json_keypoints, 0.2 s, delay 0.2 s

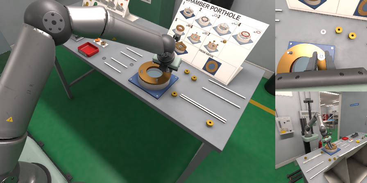R 740 -43 71, 49 10 -87, 20 -98 0, 20. Base. Camera 174 -328 621, 50 41 -76, 66 -75 2
{"arm": {"points": [681.6, -55.1, 175.3, 736.3, -23.9, 71.2, 744.3, -63.0, 71.3]}, "base": [0.0, 0.0, 0.000]}

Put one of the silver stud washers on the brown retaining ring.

{"arm": {"points": [681.7, -55.1, 173.9, 734.9, -16.4, 69.9, 745.9, -70.2, 70.0]}}
